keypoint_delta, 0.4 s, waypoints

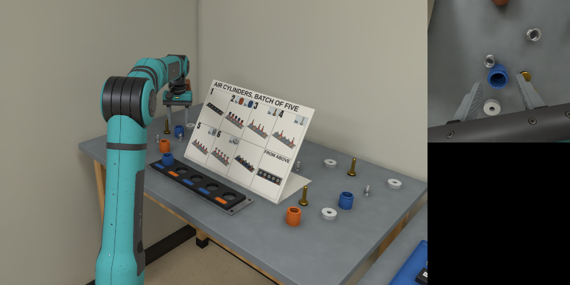R -135 595 1433, 0 100 1, -100 0 6, 56. Base. Camera 664, 1 43 90, 100 -1 0

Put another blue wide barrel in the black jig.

R502538503501501500501501497
